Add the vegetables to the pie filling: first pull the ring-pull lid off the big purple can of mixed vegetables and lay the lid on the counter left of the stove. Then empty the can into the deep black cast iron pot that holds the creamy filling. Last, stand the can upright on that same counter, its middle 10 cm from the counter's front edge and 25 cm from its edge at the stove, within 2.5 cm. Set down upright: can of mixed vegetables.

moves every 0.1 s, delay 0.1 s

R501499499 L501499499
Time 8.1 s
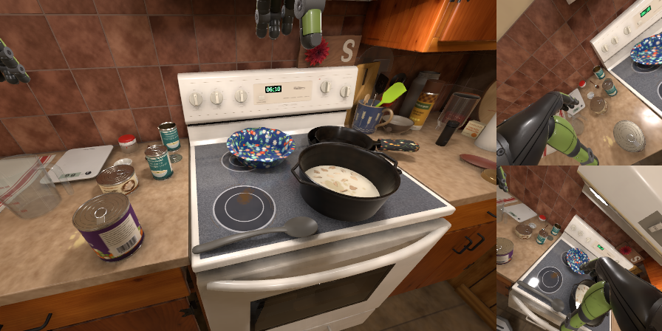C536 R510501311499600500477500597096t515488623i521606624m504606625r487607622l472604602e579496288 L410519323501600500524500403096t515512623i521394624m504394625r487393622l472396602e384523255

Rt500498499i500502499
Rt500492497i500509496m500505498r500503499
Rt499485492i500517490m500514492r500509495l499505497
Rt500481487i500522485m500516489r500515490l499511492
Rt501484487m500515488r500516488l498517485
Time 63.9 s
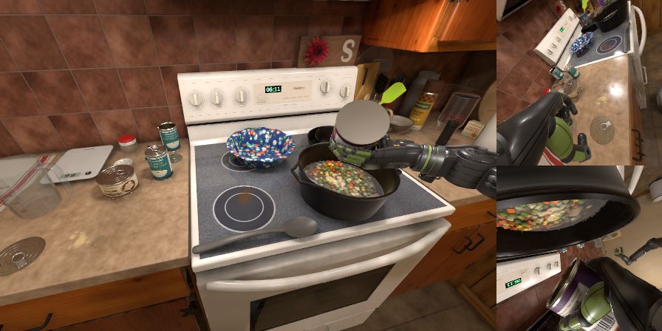C536 R567558366454463581418552477096t518491623i522605623m503600626r488603622l472606601e630555261 L364565305500600501441501420023t516480606i517426607m506457574r490460566l479461559e367554227

hold
hold
hold
hold
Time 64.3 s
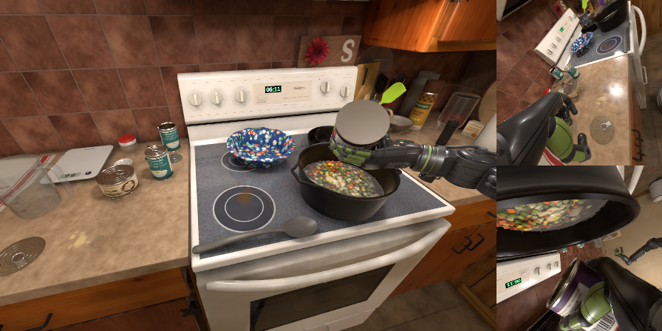C536 R567558366454463581418552477096t518491623i522605623m503600626r488603622l472606601e630555261 L364565305500600501441501420023t516480606i517426607m506457574r490460566l479461559e367554227

hold
hold
hold
hold
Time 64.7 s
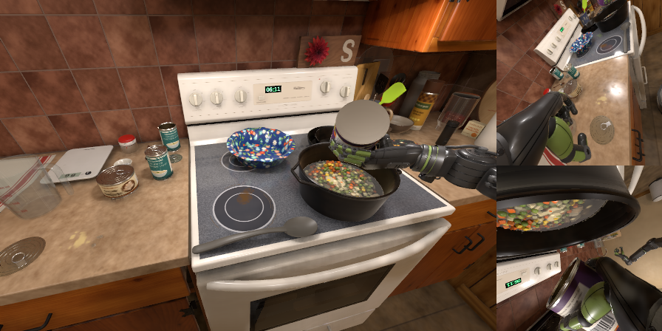C536 R567558366454463581418552477096t518491623i522605623m503600626r488603622l472606601e630555261 L364565305500600501441501420023t516480606i517426607m506457574r490460566l479461559e367554227

hold
hold
hold
hold
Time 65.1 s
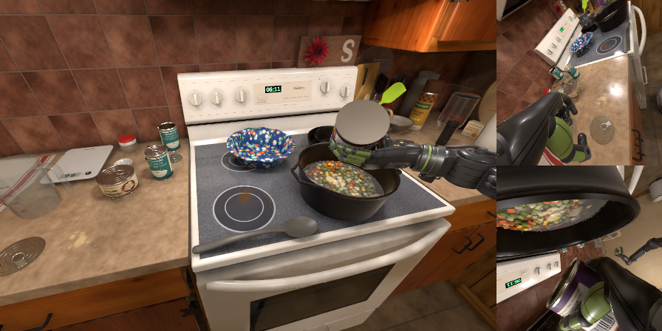C536 R567558366454463581418552477096t518491623i522605623m503600626r488603622l472606601e630555261 L364565305500600501441501420023t516480606i517426607m506457574r490460566l479461559e367554227

hold
hold
hold
hold
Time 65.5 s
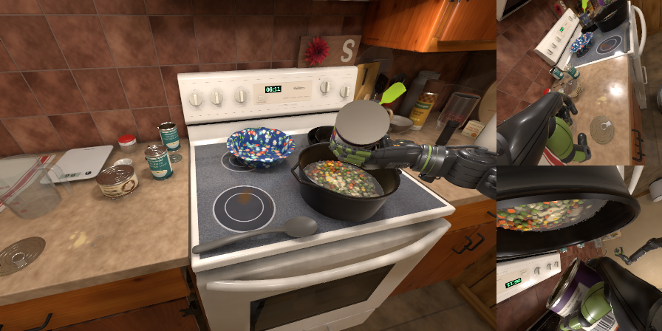C536 R567558366454463581418552477096t518491623i522605623m503600626r488603622l472606601e630555261 L364565305500600501441501420023t516480606i517426607m506457574r490460566l479461559e367554227

hold
hold
hold
hold
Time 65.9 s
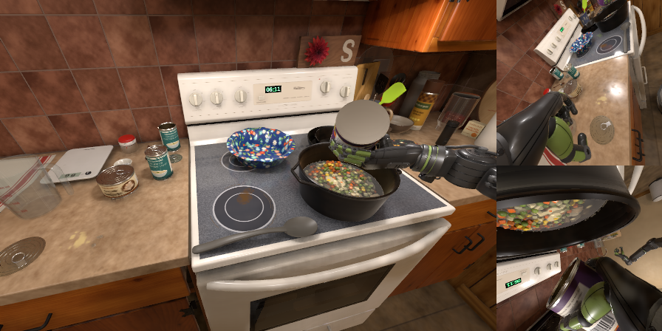C536 R567558366454463581418552477096t518491623i522605623m503600626r488603622l472606601e630555261 L364565305500600501441501420023t516480606i517426607m506457574r490460566l479461559e367554227

hold
hold
hold
hold
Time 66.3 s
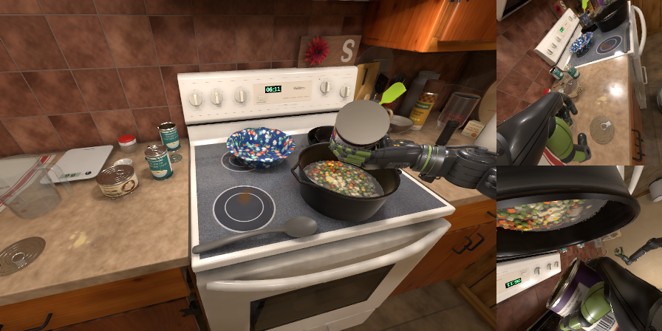C536 R567558366454463581418552477096t518491623i522605623m503600626r488603622l472606601e630555261 L364565305500600501441501420023t516480606i517426607m506457574r490460566l479461559e367554227

hold
hold
hold
hold
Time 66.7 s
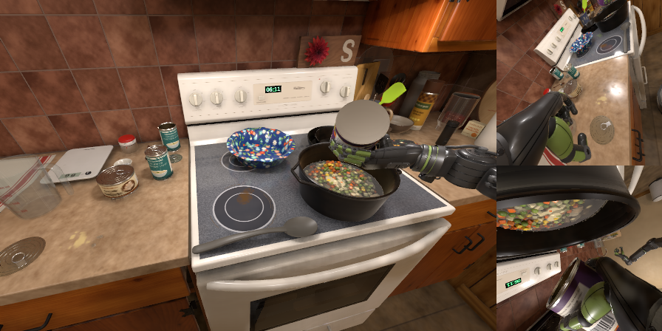C536 R567558366454463581418552477096t518491623i522605623m503600626r488603622l472606601e630555261 L364565305500600501441501420023t516480606i517426607m506457574r490460566l479461559e367554227

hold
hold
hold
hold
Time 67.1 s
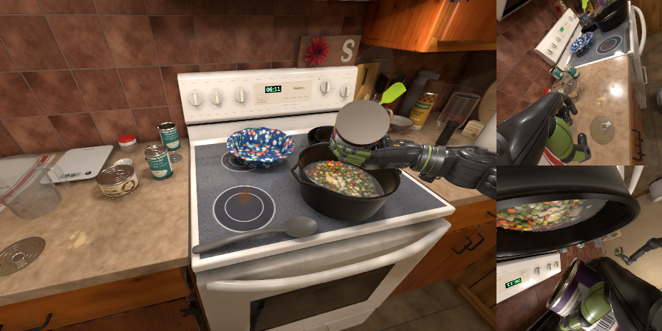C536 R567558366454463581418552477096t518491623i522605623m503600626r488603622l472606601e630555261 L364565305500600501441501420023t516480606i517426607m506457574r490460566l479461559e367554227

hold
hold
hold
hold
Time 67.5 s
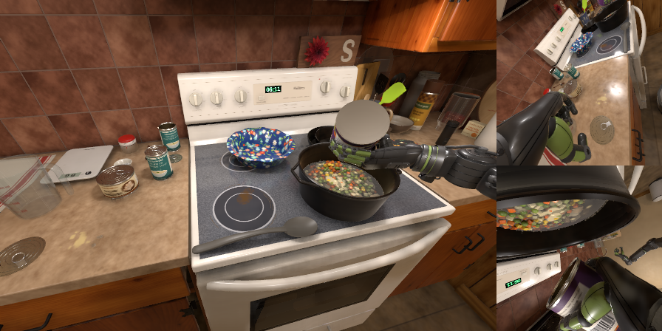C536 R567558366454463581418552477096t518491623i522605623m503600626r488603622l472606601e630555261 L364565305500600501441501420023t516480606i517426607m506457574r490460566l479461559e367554227

hold
hold
hold
hold
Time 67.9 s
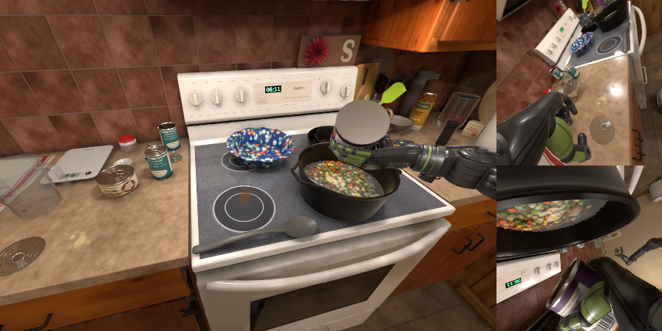C536 R567558366454463581418552477096t518491623i522605623m503600626r488603622l472606601e630555261 L364565305500600501441501420023t516480606i517426607m506457574r490460566l479461559e367554227

hold
hold
hold
hold
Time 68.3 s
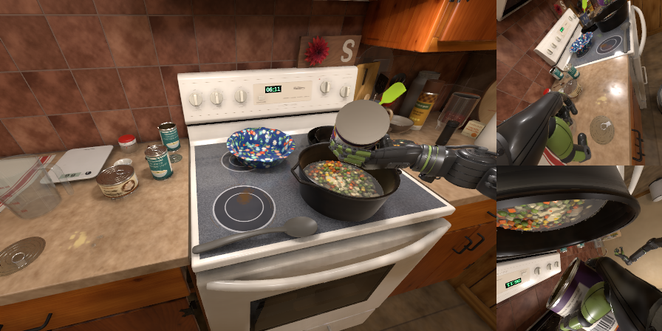C536 R567558366454463581418552477096t518491623i522605623m503600626r488603622l472606601e630555261 L364565305500600501441501420023t516480606i517426607m506457574r490460566l479461559e367554227

hold
hold
hold
hold
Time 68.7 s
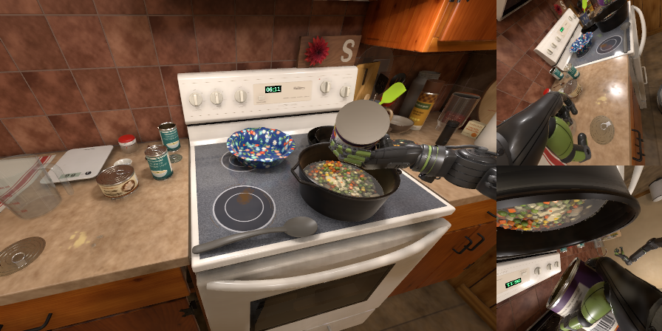C536 R567558366454463581418552477096t518491623i522605623m503600626r488603622l472606601e630555261 L364565305500600501441501420023t516480606i517426607m506457574r490460566l479461559e367554227

R500498499503500498500
R500498499507500495500
R500498498510500492500
R500498498513500490500
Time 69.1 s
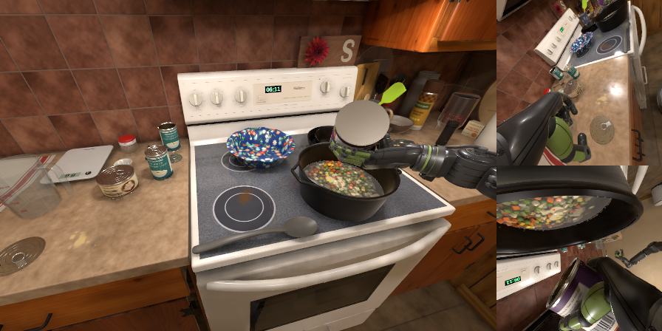C536 R567557366453461579420556480096t518491623i522605623m503600626r488603622l472606601e630555261 L364565305500600501441501420023t516480606i517426607m506457574r490460566l479461559e367554227

R500498499515500489500
R500498499515500489500
R500497499515500489500
R500497499514500488500
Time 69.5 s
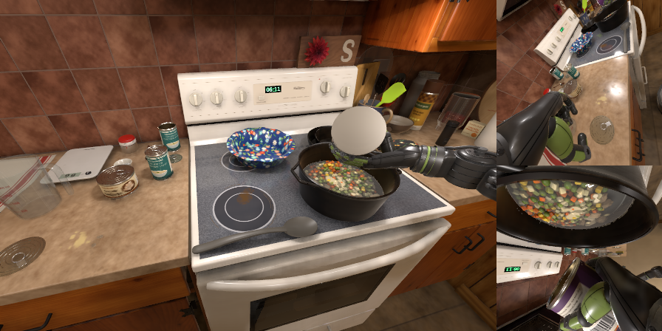C536 R566557365445452569432573496096t518491623i522605623m503601626r488603622l472606601e630555260 L364565305500600501441501420023t516480606i517426607m506457574r490460566l479461559e367554227

R500498499514500488500
R500497498515500489500
R499497498515500489500
R498497499515499489500
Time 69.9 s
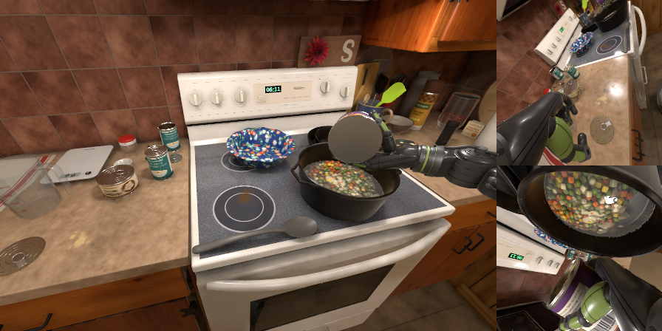C536 R566556365437449559444582511096t518491623i522605623m503601626r488603622l472606601e630555260 L364565305500600501441501420023t516480606i517426607m506457574r490460566l479461559e367554227

R494497499515499489500
R488497498514499490500
R480497497515499490500
R473497497515498490500
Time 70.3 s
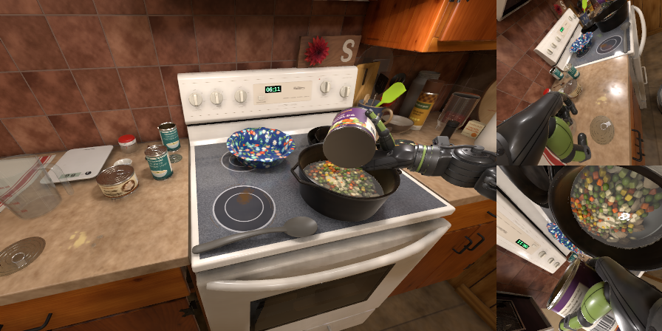C536 R562555364428448546458586530096t518491623i522605623m503601626r488603622l472606601e630555261 L364565305500600501441501420023t516480606i517426607m506457574r490460566l479461559e367554227

R467497497515497491500
R464496497515497491500
R462497497516497490500
R462497496516497490500
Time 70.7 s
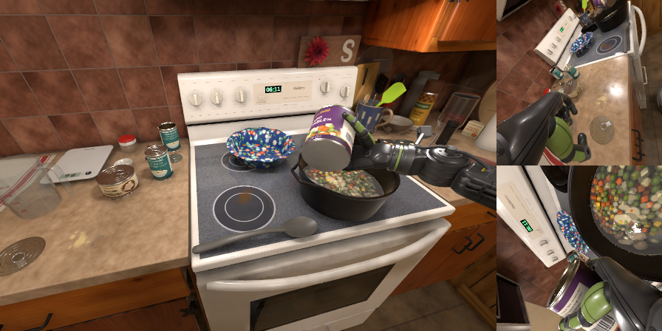C536 R548554362419450531469582549096t518491623i522605623m503601626r488603622l472606601e629556267 L364565305500600501441501420023t516480606i517426607m506457574r490460566l479461559e367554227

R462496496515497491500
R463496496515497491500 L501499499
R463496496515497491500e490498523 Le501500500
R463496496515497491500
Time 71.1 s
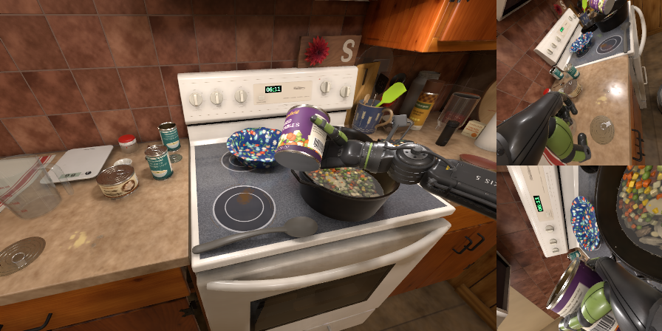C536 R531553361411457516478572566096t518491623i522605623m503600626r488603622l472606601e625558276 L364566305500600501441501420023t516480606i517426607m506457574r490460566l479461559e367554227

R462495496516498490500
R462497495516498490500
R460496494515497491500
R458498494515496491500
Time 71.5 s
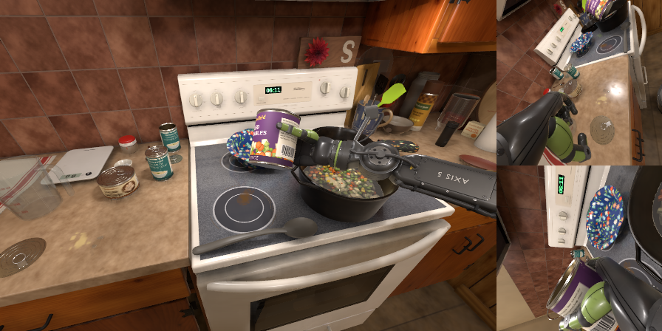C536 R514553359405469504485556581096t518491623i522605623m503600626r488603622l472606601e620555287 L364566305500600501441501420023t516480606i517426607m506457574r490460566l479461559e367555227

R454500492515496492500e471470530
R451503490514496493500 Le501500500
R450506489512496494500
R450506487511495495500
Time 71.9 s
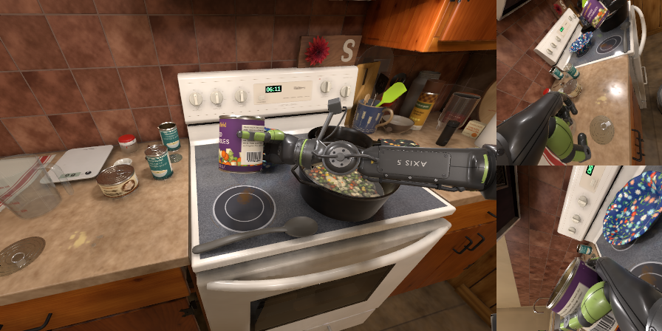C536 R486552352402482491485536592096t518491623i522605623m503600626r488603622l472606601e599538300 L360564303501600501440501420023t516480606i517426607m506457574r490460566l479461559e363552225

R451508486509495496500
R452509485508495497500
R452510485507495498500
R452511484506495499500
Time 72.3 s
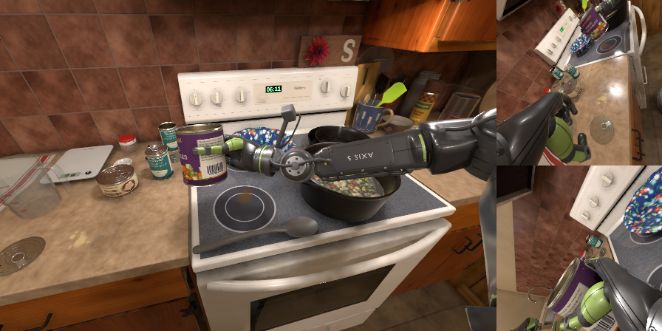C536 R464557346402490481480524595096t518491623i522605623m503600626r488603622l472606601e580533311 L360564303501600501440501420023t516480606i517426607m506457574r490460566l479461559e363552225

R452510484506495500500
R452511485506495500500
R452510485507495499500e450504511
R453510485507495499500e450504507
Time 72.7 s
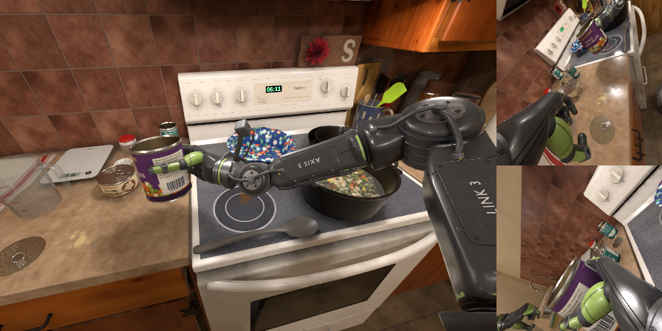C536 R445562340404493474473516595096t518491623i522605623m503600626r488603622l472606601e564534316 L360564303500600501440501420023t516480606i517426607m506457574r490460566l479461559e363552224

R453510484506495499500
R452511484506495500500e454517503
R453512484506496500500e457526502
R455516485505497500500e459527499
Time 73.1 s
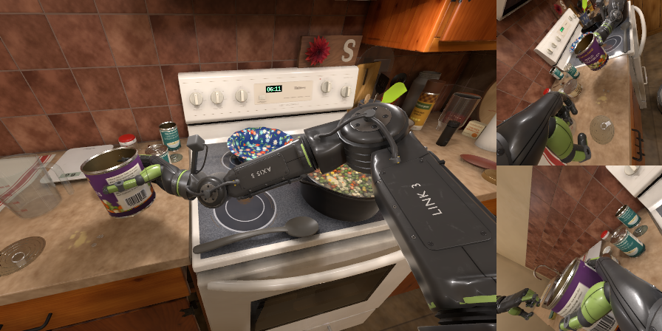C536 R423567333406497465465507593096t518491623i522605623m503600626r488603622l472606601e544539319 L360564303501600501440501420023t516480606i517426607m506457574r490460566l479461559e363552225

R460519486504497500500e459523495
R465522486e463526493
R470526486501500501500e470537492 Le500501502
R474526488e475545491
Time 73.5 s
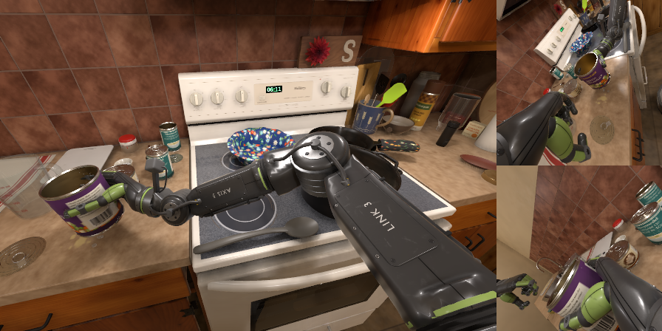C536 R406579328408499460460501592096t518491623i522605623m503600626r488603622l472606601e528557319 L364566305501600501441501420023t516480606i517426607m506457574r490460566l479461559e368554226

R482520491500500501500e484539491
R490510495499500501500e490525493
R497504498
hold
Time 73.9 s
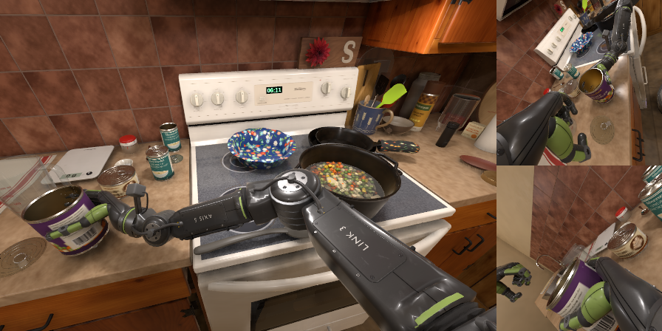C536 R399587325409498460460500591096t518491623i522605623m503600626r488603622l472606601e524568317 L365566305501600501441501420023t516480606i517426607m506457574r490460566l479461559e368554226

hold
hold
hold
hold
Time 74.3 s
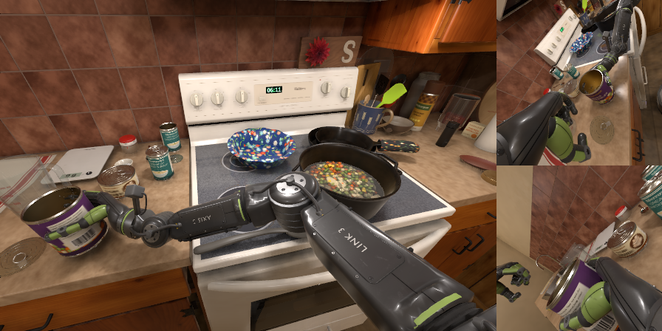C536 R399587325408498460460501592096t518491623i522605623m503600626r488603622l472606601e523569317 L364566305501600501441501420023t516480606i517426607m506457574r490460566l479461559e368554226

R502498500
hold
hold
hold
